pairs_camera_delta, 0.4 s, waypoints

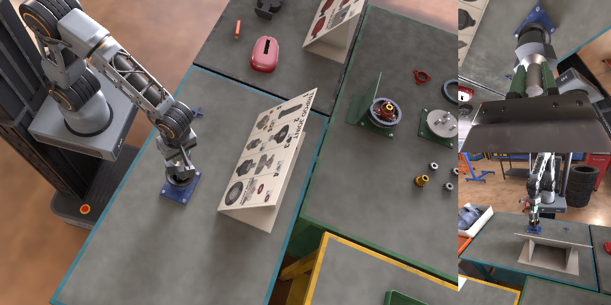R -147 5 1005, -9 43 90, -83 47 -31, 26. Base. Camera 1150, 9 -43 -90

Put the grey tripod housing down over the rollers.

position x=-1 y=+3 z=+6 rotation rx=-0.1 ry=+0.4 rz=+0.5 grip=-26 | base forward=+0 left=+0 turn_left=+0.0
